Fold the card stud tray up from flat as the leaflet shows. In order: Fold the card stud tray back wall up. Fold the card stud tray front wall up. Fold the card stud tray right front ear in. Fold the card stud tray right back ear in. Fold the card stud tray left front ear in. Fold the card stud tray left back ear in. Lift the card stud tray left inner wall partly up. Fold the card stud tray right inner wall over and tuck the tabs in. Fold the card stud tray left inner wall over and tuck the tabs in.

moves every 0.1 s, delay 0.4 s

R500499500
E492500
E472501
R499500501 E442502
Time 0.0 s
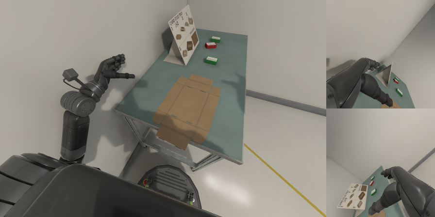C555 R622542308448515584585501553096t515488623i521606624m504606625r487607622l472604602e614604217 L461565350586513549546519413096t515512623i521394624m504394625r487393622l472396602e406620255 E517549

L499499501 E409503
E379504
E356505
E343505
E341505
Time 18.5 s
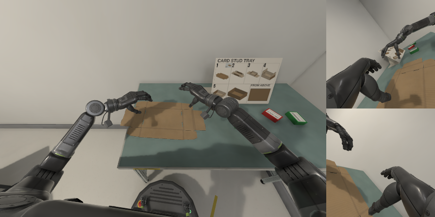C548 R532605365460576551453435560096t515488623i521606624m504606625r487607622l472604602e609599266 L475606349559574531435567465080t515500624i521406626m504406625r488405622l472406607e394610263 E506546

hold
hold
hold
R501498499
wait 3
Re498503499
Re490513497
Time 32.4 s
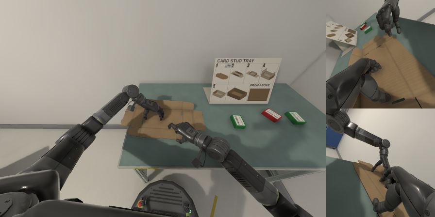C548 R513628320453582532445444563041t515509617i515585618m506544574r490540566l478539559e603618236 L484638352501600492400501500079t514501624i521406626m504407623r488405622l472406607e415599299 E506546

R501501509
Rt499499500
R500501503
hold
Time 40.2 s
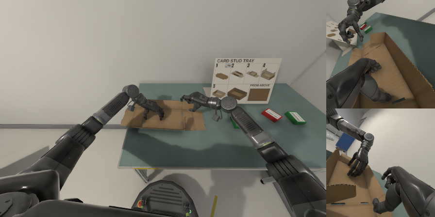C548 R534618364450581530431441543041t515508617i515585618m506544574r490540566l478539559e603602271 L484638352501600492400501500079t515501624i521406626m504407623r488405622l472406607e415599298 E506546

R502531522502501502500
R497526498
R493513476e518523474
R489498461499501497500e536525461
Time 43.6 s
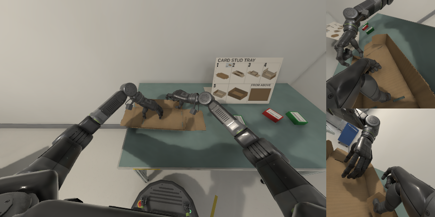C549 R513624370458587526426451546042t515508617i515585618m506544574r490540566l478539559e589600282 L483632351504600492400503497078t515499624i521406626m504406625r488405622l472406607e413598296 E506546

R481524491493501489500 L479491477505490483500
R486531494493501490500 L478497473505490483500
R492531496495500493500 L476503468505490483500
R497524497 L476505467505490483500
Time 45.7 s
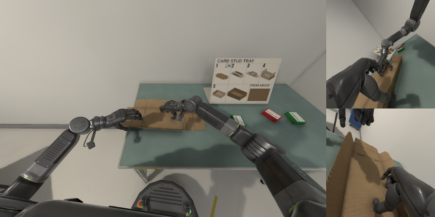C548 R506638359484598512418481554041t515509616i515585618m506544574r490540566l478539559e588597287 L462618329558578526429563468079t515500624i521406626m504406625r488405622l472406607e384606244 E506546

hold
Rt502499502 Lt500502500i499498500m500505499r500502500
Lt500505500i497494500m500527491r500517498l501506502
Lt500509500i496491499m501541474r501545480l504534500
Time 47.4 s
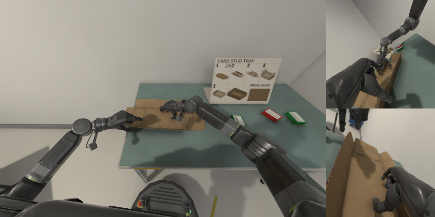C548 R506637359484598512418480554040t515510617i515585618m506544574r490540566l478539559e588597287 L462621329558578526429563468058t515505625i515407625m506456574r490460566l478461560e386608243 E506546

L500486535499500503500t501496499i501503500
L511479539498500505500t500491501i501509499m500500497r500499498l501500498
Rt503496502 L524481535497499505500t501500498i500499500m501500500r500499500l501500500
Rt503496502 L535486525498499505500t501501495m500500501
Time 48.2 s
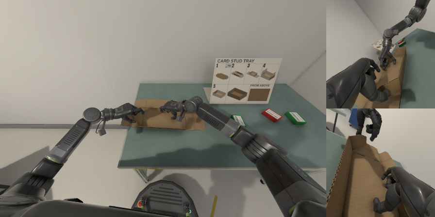C548 R506638359484598512418480554040t515510616i515585618m506544574r490540566l478539559e589597286 L466623345553582523426558466039t517491620i515418618m507456573r490460566l479461559e390609258 E506546

L525512485
L517513483t501498500
L511512485
L505507491
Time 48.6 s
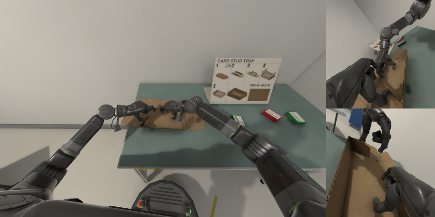C548 R506638359484598512418480554039t515510616i515585618m506544574r490540566l478539559e588597286 L481623346550584522423554466042t513493615i515415618m506456574r490460566l479461559e396610267 E506546

L500502499t502500501
L490489513t502501502
Rt502495501 L478479526t502501502
L468478535500499499500
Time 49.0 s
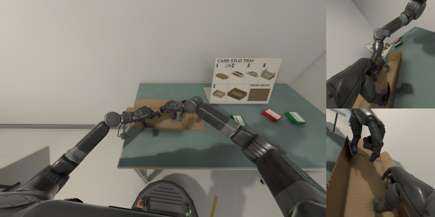C548 R506638359484598512418480554039t515510616i515585618m506544574r490540566l478539559e588597286 L487627340550584522423555466040t513490615i515415618m506456574r490460566l479461559e398614264 E506546

L464485537501500498500
L463490539501500498500
Rt502496502 L467493540501500498500
L475495546
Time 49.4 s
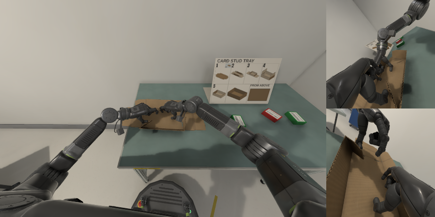C548 R506638359484598512418480554039t515510615i515585618m506544574r490540566l478539559e588597286 L482623345550584522423555466041t515491617i515415618m506456574r490460566l479461559e397612266 E506546

L484497550501500499500
L490497553501500499500
L492498553501500499500
Rt502497502 L492498554500499499500
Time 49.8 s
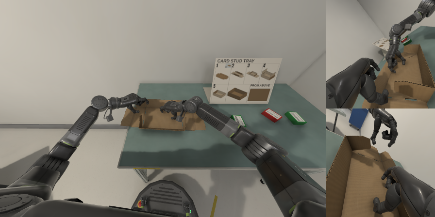C548 R506638359484598512418480554040t515510615i515585618m506544574r490540566l478539559e589597286 L468619360553582523425557467041t515491617i515415618m506456574r490460566l479461559e397608272 E506546

L493501553501499499500
L496513542501499498500
L499527531502499497500
L501530511
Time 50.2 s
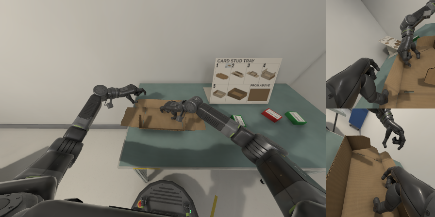C548 R506638358484598512418480554039t515510615i515585618m506544574r490540566l478539559e588597286 L464618380554580524426559468041t515491617i515415618m506456574r490460566l479461559e406604287 E506546

Rt501497502 L503522487
L504508466499499502500e473532463
Rt500497502 L507493456498500504500
L517484457498500505500
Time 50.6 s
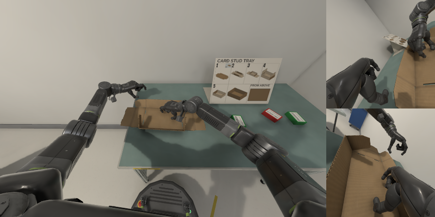C548 R506638358484598512418480554039t515511615i515585618m506544574r490540566l478539559e588597286 L462624395557578525429563468041t515491617i515415618m506456574r490460566l479461559e418595302 E506546

L530486464497500505500t500501500
L541492475497501504500
Rt501497502 L545497489498501503500
L543504501
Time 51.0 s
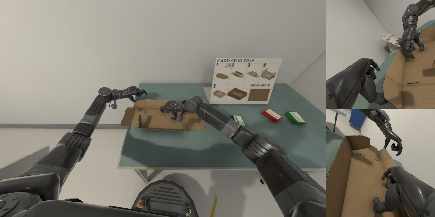C548 R506638358484598511418480554039t515511615i515585618m506544574r490540566l478539559e588597286 L464626385555580525428561467040t515491617i515415618m506456574r490460566l479461559e412603292 E506546

L537509511
L528512516t501499500
L519511518t501499500
L510508513
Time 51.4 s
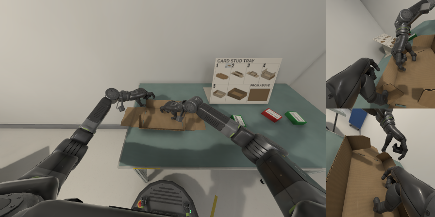C548 R506638358484598512418480554039t515511615i515585618m506544574r490540566l478539559e588597286 L479623375550584522423555466042t514492617i515415618m506456574r490460566l479461559e409607287 E506546

L505504507
Rt500497502
L500500501
hold
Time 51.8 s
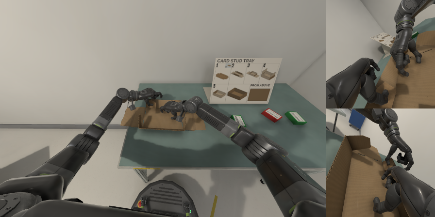C548 R506638358484598512418480554039t515511615i515585618m506544574r490540566l478539559e588597286 L490627380550584522423555466041t515492617i515415618m506456574r490460566l479461559e418607292 E506546

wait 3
L499500500t499500501
hold
hold
Rt500498502 Lt499500500
hold
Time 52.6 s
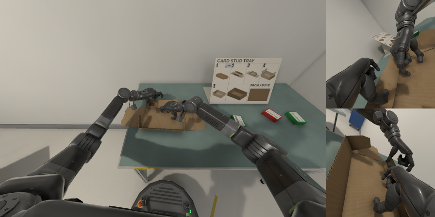C548 R506638358484598512418480554039t515511615i515585618m506544574r490540566l478539559e588597286 L490627381550584522424555466041t516491617i515415618m506456574r490460566l479461559e420607293 E506546

L497499499t499501499
L484491490
R500512499 L468484481500499500500
Rt500497503 L455483476500496500500e455498473
L451488477500494500500
Rt500498502 L449494481500492500500
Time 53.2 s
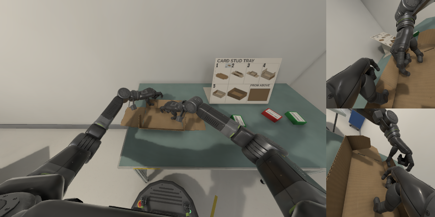C548 R506638358484598512418480554038t515511614i515585618m506544574r490540566l478539559e588597286 L490627381550584522424555466041t515491617i515415618m506456574r490460566l479461559e420607293 E506546

L448498485502491500500
L447500487504489501500
L446502488506488502500
L446504490507487502500
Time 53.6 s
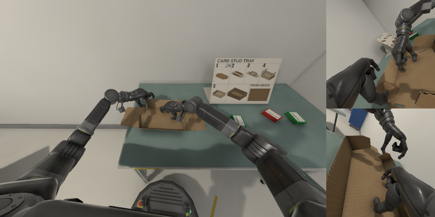C548 R506638358484598512418480554039t514511615i515585618m506544574r490540566l478539559e588597286 L474621372549584525425555463042t514492617i515415618m506456574r490460566l479461559e405607283 E506546

L450508491507488502500
L461521493506490502500
L476533495504493501500
L491534498
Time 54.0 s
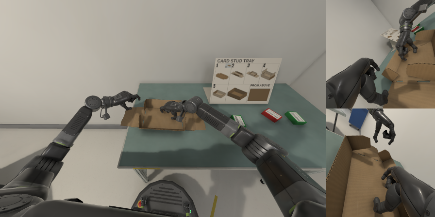C548 R506638358484598512418480554039t514511614i515585618m506544574r490540566l478539559e588597286 L453621367543583536431556455042t514492617i515415618m506456574r490460566l479461559e392606269 E506546

L501523501
L505514502500500501500
L507509501
Rt501499502 L509505500
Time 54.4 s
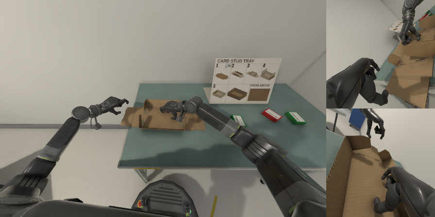C548 R506638358484598512418480554039t514511614i515585618m506544574r490540566l478539559e589597286 L437628364536580549436559450042t514492617i515415618m506456574r490460566l479461559e389608256 E506546

L511503500
L508501501
Lt501499500
Rt502499502
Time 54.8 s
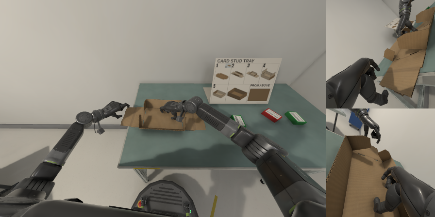C548 R506638358484598512418480554039t514511614i515585618m506544574r490540566l478539559e589597286 L437635364535579550436559450042t514492617i515415618m506456574r490460566l479461559e392612255 E506546

L502500501
Lt502499500
L502497501
L502492501t503499500
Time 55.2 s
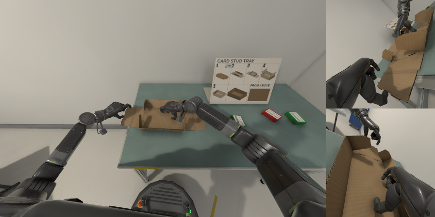C548 R506638358484598512418480554039t514511614i515585618m506544574r490540566l478539559e589597286 L440635364535580549436559450042t514492617i515415618m506456574r490460566l479461559e392612255 E506546

L502486501e491492502
L503484502t503498500
L505481502499499500500
L508478502497498502500
L513473503495496503500
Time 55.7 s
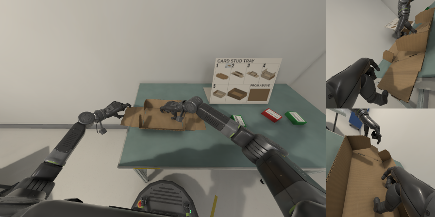C548 R506638358484598512418480554039t514511614i515585618m506544574r490540566l478539559e589597286 L440633363535580549436559450042t514492617i515415618m506456574r490460566l479461559e392611255 E506546

L518470503493496504500
Rt502499502 L524468503492495505500
L530468503491495505500
L537470504490493506500t503499499
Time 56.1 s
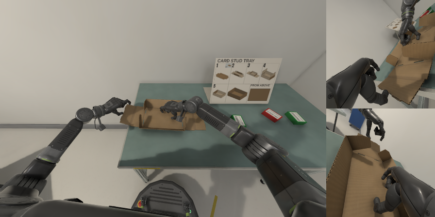C548 R506638358484598512418480554039t514511614i515585618m506544574r490540566l478539559e589597286 L442626364532582548436556448041t515492617i515415618m506456574r490460566l479461559e387607256 E506546

L542475504489493505500
L545482503489493505500
L546489503490493505500t504499500
L543495502492493504500
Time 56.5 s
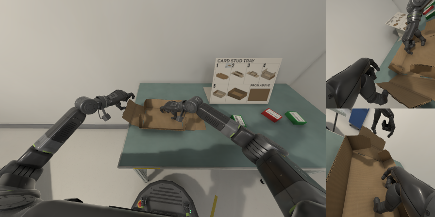C548 R506638358484598512418480554039t514511614i515585618m506544574r490540566l478539559e589597286 L450614364524588541436545438041t514492617i515415618m506456574r490460566l479461559e384599264 E506546

Rt502499502 L538500501494495502500
L518496501t501501500
L491487502
L482478506500502497500
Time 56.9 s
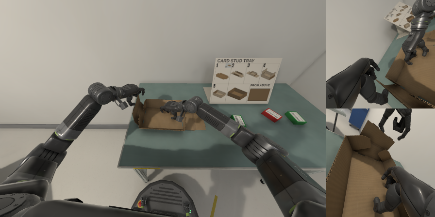C548 R506638358484598512418480554038t515511614i515585618m506544574r490540566l478539559e589597286 L466607364514595529439531427040t516490616i515415618m506456574r490460566l479461559e394601280 E506546

L498473511501505492500t500501501
L513478512501505491500t498500501
Lt498500500
L504497504500501498500
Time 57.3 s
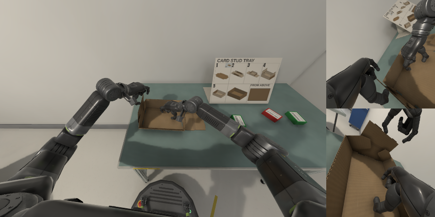C548 R506638358484598512418480554038t515511614i515585618m506544574r490540566l478539559e588597286 L470604364512596526441528424041t517491617i515415618m506456574r490460566l479461559e401602286 E506546

hold
hold
hold
Lt500502502i501497502m500500504r500500501
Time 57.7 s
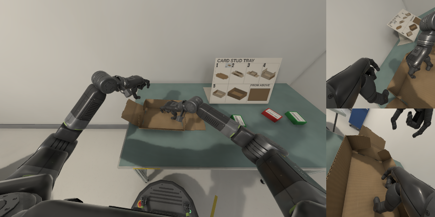C548 R506638358484598512418480554038t515511614i515585618m506544574r490540566l478539559e588597286 L473597367521594526440534428041t516492617i515415618m506456574r490460566l479461559e401599289 E506546

Lt502508505i502490505m499497520r500502512l501502505
Lt500515506i504486506m498475541r499491538l501500525
Lt499516504i505486504m498452543r497456552l497477545
Lt498511501i504493501m499444526r498439539l490443538
Lt500504500i502497500m500468509r499451514l492438514
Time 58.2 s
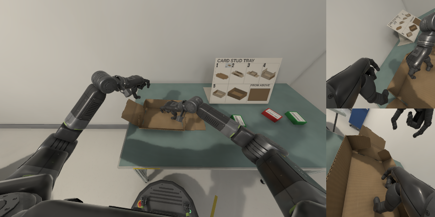C548 R506638358484598512418480554038t515511614i515585618m506544574r490540566l478539559e588597286 L473597367522594526440534428042t515492617i515413619m506456576r490460567l479461560e401599289 E506546

Lt500502500i501498500m500483500r500476500l496464498
Lr500488498l501485494
Rt501499503 Lt500501500m500495499
hold
